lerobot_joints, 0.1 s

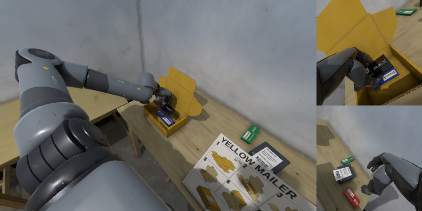R joints 29 25 20 115 -144 107 173, 545 -243 352, 8 2 -100, 97 25 9, 57, tips 17 10 123, 27 83 124, 6 84 125, -16 83 121. L joints 24 98 -55 117 53 -26 45, 525 390 133, -1 -1 -100, -99 16 0, 43, tips 17 -15 124, 26 -74 125, 6 -74 125, -15 -74 121. Torso joints 697. Base. Head 43 46. Camera 110 56 673, 51 48 -72, 68 -73 0
{"right_j1.pos": 29.0, "right_j2.pos": 25.4, "right_j3.pos": 20.0, "right_j4.pos": 115.3, "right_j5.pos": -144.2, "right_j6.pos": 107.4, "right_j7.pos": 172.9, "right_grip.pos": 59, "right_thumb_x.pos": 16.7, "right_thumb_y.pos": 10.1, "right_thumb_z.pos": 123.2, "right_index_x.pos": 26.9, "right_index_y.pos": 83.0, "right_index_z.pos": 124.4, "right_middle_x.pos": 5.6, "right_middle_y.pos": 83.8, "right_middle_z.pos": 124.6, "right_ring_x.pos": -15.9, "right_ring_y.pos": 83.4, "right_ring_z.pos": 121.3, "left_j1.pos": 23.5, "left_j2.pos": 97.5, "left_j3.pos": -54.7, "left_j4.pos": 117.2, "left_j5.pos": 53.0, "left_j6.pos": -25.8, "left_j7.pos": 44.5, "left_grip.pos": 44, "left_thumb_x.pos": 17.0, "left_thumb_y.pos": -14.8, "left_thumb_z.pos": 123.7, "left_index_x.pos": 26.0, "left_index_y.pos": -74.0, "left_index_z.pos": 124.8, "left_middle_x.pos": 5.6, "left_middle_y.pos": -74.0, "left_middle_z.pos": 124.8, "left_ring_x.pos": -15.0, "left_ring_y.pos": -73.8, "left_ring_z.pos": 121.1, "t1.pos": 697.1, "forward.pos": 0.0, "left.pos": 0.0, "turn_left.pos": 0.0, "pan.pos": 43.0, "tilt.pos": 45.7}

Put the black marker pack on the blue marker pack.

{"right_j1.pos": 29.0, "right_j2.pos": 25.4, "right_j3.pos": 20.0, "right_j4.pos": 115.3, "right_j5.pos": -144.2, "right_j6.pos": 107.5, "right_j7.pos": 173.0, "right_grip.pos": 59, "right_thumb_x.pos": 16.8, "right_thumb_y.pos": 10.6, "right_thumb_z.pos": 123.1, "right_index_x.pos": 27.2, "right_index_y.pos": 83.1, "right_index_z.pos": 124.4, "right_middle_x.pos": 5.6, "right_middle_y.pos": 83.9, "right_middle_z.pos": 124.7, "right_ring_x.pos": -16.1, "right_ring_y.pos": 83.5, "right_ring_z.pos": 121.3, "left_j1.pos": 23.3, "left_j2.pos": 97.4, "left_j3.pos": -54.6, "left_j4.pos": 117.3, "left_j5.pos": 52.3, "left_j6.pos": -26.0, "left_j7.pos": 45.0, "left_grip.pos": 29, "left_thumb_x.pos": 21.4, "left_thumb_y.pos": -53.8, "left_thumb_z.pos": 111.7, "left_index_x.pos": 24.1, "left_index_y.pos": -50.7, "left_index_z.pos": 118.5, "left_middle_x.pos": 5.6, "left_middle_y.pos": -61.0, "left_middle_z.pos": 121.3, "left_ring_x.pos": -15.0, "left_ring_y.pos": -68.3, "left_ring_z.pos": 120.1, "t1.pos": 697.2, "forward.pos": 0.0, "left.pos": 0.0, "turn_left.pos": 0.0, "pan.pos": 42.9, "tilt.pos": 45.7}
